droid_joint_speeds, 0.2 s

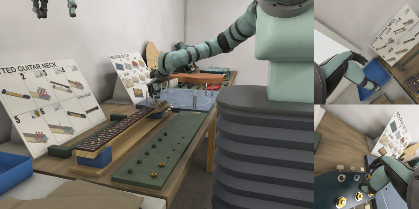R joints 38 58 -57 99 54 -92 122, 485 -337 66, 0 0 -100, 76 -65 0, 11, tips 14 23 91, 14 56 92, 5 36 62. L joints 78 76 -55 110 101 -94 82, 501 254 389, 0 0 -100, -100 0 0, 70, tips 12 2 105, 18 -80 105, 3 -81 105. Torso joints 385. Base. Camera 77 774 329, 32 -92 -24, -94 -33 0

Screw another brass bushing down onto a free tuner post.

[0.00, -0.14, -0.02, -0.05, -0.02, -0.15, 0.18, 0.87, 0.000, 0.000, 0.000, 0.000, 0.000, 0.000, 0.000, 0.000, 0.000, 0.00, 0.00, 0.00, 0.00, 0.00, 0.00, 0.00, 0.13, 0.000, 0.000, 0.000, 0.000, 0.000, 0.000, 0.000, 0.000, 0.000, 0.000, 0.000, 0.000, 0.00]
